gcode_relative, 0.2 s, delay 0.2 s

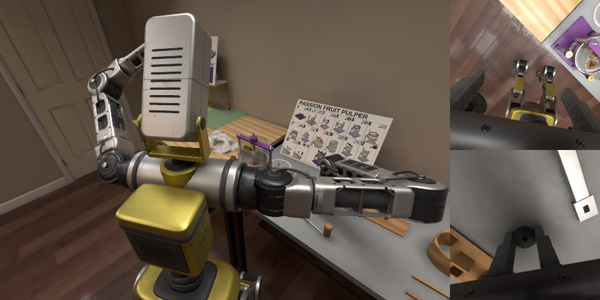R 339 -381 16, 0 0 -100, -50 86 0, 28. L 375 150 437, 0 0 -100, 0 -100 0, 110. Base. Camera -339 -269 704, 78 31 -54, 31 -95 -10

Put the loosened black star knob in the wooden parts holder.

T1 G91 G1 X-0.1 Y-0.2 Z0.6 A0.0 B0.0 C0.0 S48.0
